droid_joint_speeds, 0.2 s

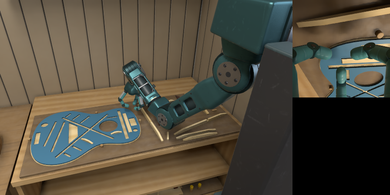R joints -24 34 86 -27 -93 -128, 565 175 53, 2 13 -99, -83 56 6, 35, tips 0 -26 137, 22 13 137, -22 13 136. Torso joints 666. Base. Camera -330 361 665, 82 -24 -52, -28 -96 0

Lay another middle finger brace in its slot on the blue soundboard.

[0.29, 0.67, -1.10, -0.27, 0.24, 0.14, 0.76, 0.000, 0.000, 0.000, 0.000, 0.000, 0.000, 0.000, 0.000, 0.000, 0.000, 0.000, 0.000, 0.00]
